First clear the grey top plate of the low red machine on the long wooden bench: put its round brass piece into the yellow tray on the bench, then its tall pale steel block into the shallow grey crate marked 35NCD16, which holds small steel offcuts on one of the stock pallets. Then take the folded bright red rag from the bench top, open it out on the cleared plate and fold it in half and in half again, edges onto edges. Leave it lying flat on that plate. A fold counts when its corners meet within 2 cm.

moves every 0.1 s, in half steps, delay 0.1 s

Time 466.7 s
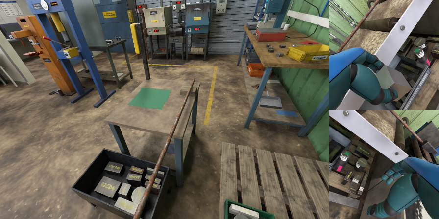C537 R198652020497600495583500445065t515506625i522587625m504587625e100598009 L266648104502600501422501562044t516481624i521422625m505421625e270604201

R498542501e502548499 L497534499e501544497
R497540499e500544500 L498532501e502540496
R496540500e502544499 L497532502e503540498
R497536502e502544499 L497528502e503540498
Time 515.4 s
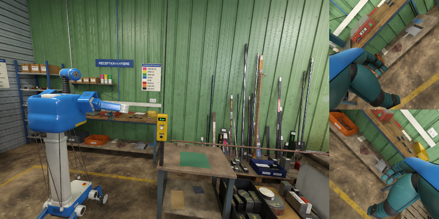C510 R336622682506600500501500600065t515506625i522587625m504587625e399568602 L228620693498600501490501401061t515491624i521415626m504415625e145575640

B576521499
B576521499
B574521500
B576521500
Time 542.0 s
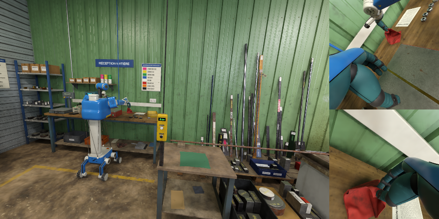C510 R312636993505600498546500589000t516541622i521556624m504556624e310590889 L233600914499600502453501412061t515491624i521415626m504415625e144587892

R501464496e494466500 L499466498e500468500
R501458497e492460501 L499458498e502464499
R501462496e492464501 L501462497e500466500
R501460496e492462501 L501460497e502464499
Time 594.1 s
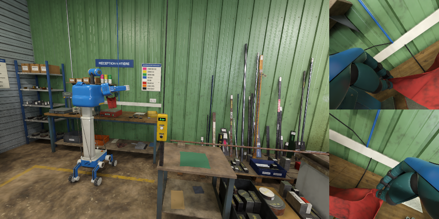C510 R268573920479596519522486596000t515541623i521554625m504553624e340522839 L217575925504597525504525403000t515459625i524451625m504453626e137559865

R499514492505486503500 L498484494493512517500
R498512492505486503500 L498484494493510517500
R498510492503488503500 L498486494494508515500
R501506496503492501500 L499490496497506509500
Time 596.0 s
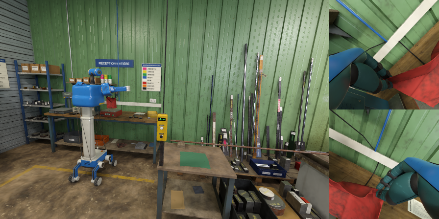C510 R267577920473594520511482598000t515541623i521554625m504553624e344526835 L217571924491598519491518402000t515459625i524451625m504453626e139552868

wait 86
R498498494 L498498494
R499500490497500499500 L496498489498500501500
R498502482496500499500 L494500481496500501500
R496502476496500499500 L492500475494500500500
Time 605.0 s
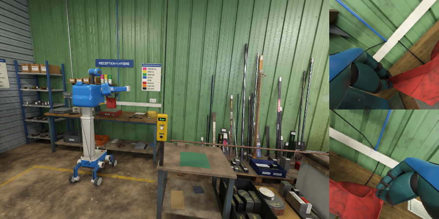C510 R267578919474595519511483598000t515541623i521554625m504553624e344526835 L217571923491598518491518402000t515459625i524451625m505453626e139552868

R493504473494500500500 L493502473494500500500
R493504473494500500500 L495502472494500500500e493496498
R495504472494500500500 L493504473494500502500
R495504472494500500500 L493502473494500502500
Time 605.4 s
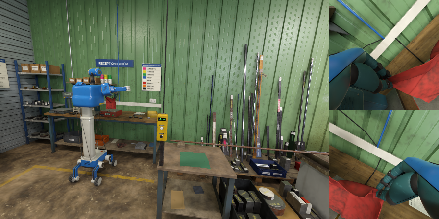C510 R266579913474595516511487599000t515541623i521554625m504553624e345525834 L216573918491599514491513401000t515459625i524450625m505453626e138552867

R495504472494500500500 L493502471494500500500
R495504472494498500500 L493502471492500501500
R495504472494500500500 L493502471492500502500
R495504472494500500500 L493502473494500502500
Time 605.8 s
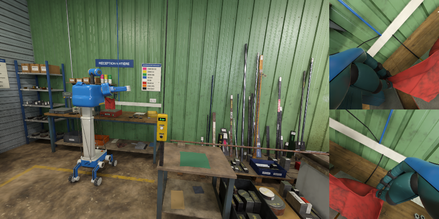C510 R266580908473596511510491599000t515541623i521554625m504553624e346525833 L214574913490599510491509401000t515459625i524450625m505453626e136552867

R496504474494500500500 L495502472494500500500
R496504474494500500500 L493502473494500500500
R495506472492500501500 L493502473494500500500
R495506472491500499500 L493502471494500502500
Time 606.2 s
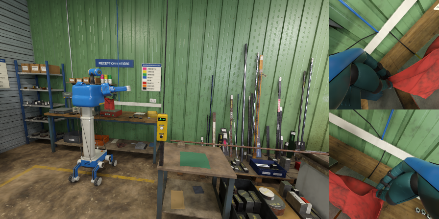C510 R265582903473596507511496599000t515541623i521554625m504553624e346525832 L213575907490599506490505401000t515459625i524450625m505453626e135553866

R495504472493500498500 L495502472494500502500
R495504472494500500500 L495502472492500501500
R496504474494500500500 L493504473492500501500e494494500
R496504474494500500500 L493502473494500502500e489486499
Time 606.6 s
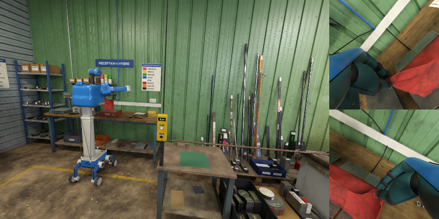C510 R264584897474596502511501599000t515541623i521554625m504553624e347525832 L212576902489599501490500400000t515459625i524450626m505453626e135554865

R495504472494500500500 L493502473494500502500e489482499
R495506472494500500500 L495502470494500500500
R495508472494500500500 L495504470494500500500e491486499
R496504474494500500500 L493502473494500500500e489480499
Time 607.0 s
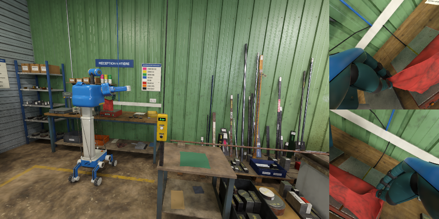C510 R263585892474596498511505599000t515541623i521554625m504553624e347525831 L211577897489599497490496401000t515459625i524450626m505453626e133551865

R496502480 L493500479494500502500
R496500487 L495498485e494484500
R498498492498498501500 L498498492
hold
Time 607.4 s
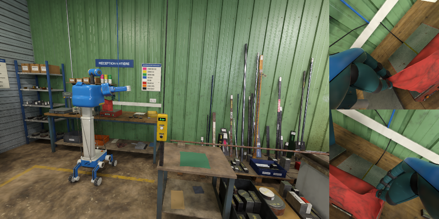C510 R263586889474596496511507599000t515541623i521554625m504553624e347525831 L210577893488599494490493401000t515459625i524450626m505453626e131548865

hold
R499498498
R500500500 L501500502
R499502504 L502504506
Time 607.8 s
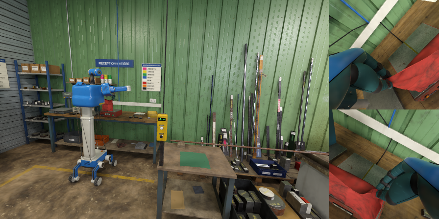C510 R263586888473596495510508599000t515541623i521554625m504553624e347525831 L210578893488599494490492401000t515459625i524450626m505453626e131547865

R501508510 L502508514
R501512516 L502512520
R502516520 L502516525
R503516522 L502518525
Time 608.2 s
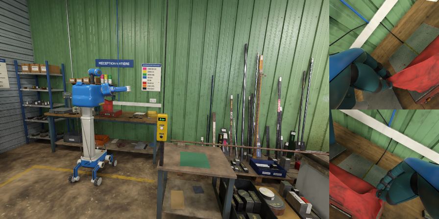C510 R263589891474596495510508599000t515541623i521554625m504553624e347526832 L211580897488599493490492401000t515459625i524450626m505453626e131548865

R503518522 L502518525
R501518523 L501518523
R500518521502502499500 L503518522
R502518520 L502518520
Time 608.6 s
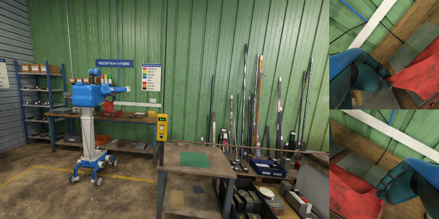C510 R263593896473596494510508599000t515541623i521554625m504553624e346529834 L211584902488599493490492401000t515459625i524450626m505453626e132550865

R502520520 L502520520
R505520522 L503520522
R505520522e491506511 L503520522
R504518520500500500500 L500520521
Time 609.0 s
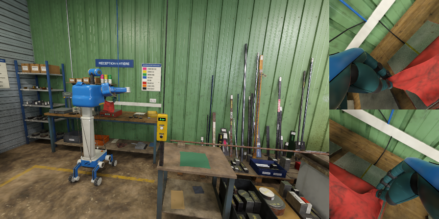C510 R264597901474596495511508599000t515541623i521554625m504553624e344532835 L212589907488599493490492401000t515459625i524450626m505453626e133552865

R502518520 L500520521499500498500
R500520521497500499500 L502520520497500499500
R500520521497500499500 L502520520
R500520521497500499500 L502520520496500501500
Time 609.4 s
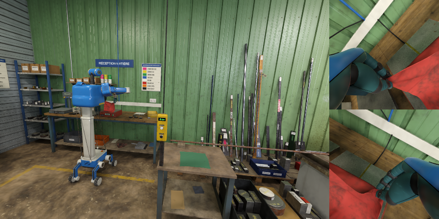C510 R265602906474596494511509599000t515541623i521554625m504553624e343533837 L212593912488599492490491401000t515459625i524450626m505453626e134554865

R502520520497500499500 L501520523
R502520520496500499500 L503520522498500501500
R502520518 L502520520498500501500
R504518518497500499500 L502518518
